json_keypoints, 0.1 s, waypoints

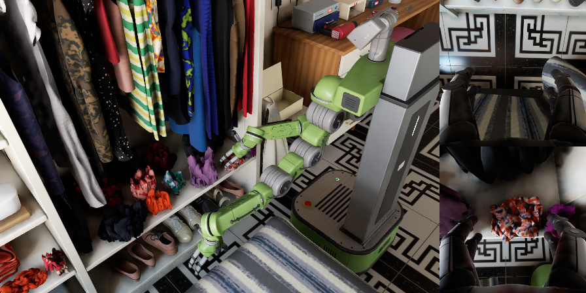R 462 333 61, 54 -1 -84, -1 -100 1, 119, tips 18 -68 147, 18 67 147, -18 67 147, -18 -67 147. L 143 773 15, 19 0 -98, 0 -100 0, 126, tips 18 74 147, 18 -74 147, -18 -74 147, -18 74 147. Camera -544 1252 1262, 59 -49 -64, -67 -75 -5
{"right": {"points": [397.7, 334.5, 161.9, 462.8, 402.8, 60.4, 462.0, 264.1, 61.4], "thumb": [18.4, -67.6, 147.0], "index": [18.4, 67.1, 146.8], "middle": [-18.4, 67.2, 146.7], "ring": [-18.4, -67.1, 146.8]}, "left": {"points": [119.8, 772.8, 132.6, 143.2, 700.2, 14.7, 143.0, 846.3, 15.2], "thumb": [18.4, 74.0, 146.6], "index": [18.4, -74.1, 146.5], "middle": [-18.4, -74.1, 146.5], "ring": [-18.4, 74.0, 146.6]}}

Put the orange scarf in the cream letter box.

{"right": {"points": [421.1, 333.7, 145.2, 483.8, 402.9, 42.8, 483.7, 264.3, 42.9], "thumb": [18.4, -67.6, 147.1], "index": [18.4, 67.9, 147.7], "middle": [-18.4, 68.4, 147.7], "ring": [-18.4, -67.2, 146.7]}, "left": {"points": [119.6, 772.9, 132.4, 143.0, 700.1, 14.6, 142.9, 846.2, 14.9], "ring": [-18.4, 74.1, 146.5]}}
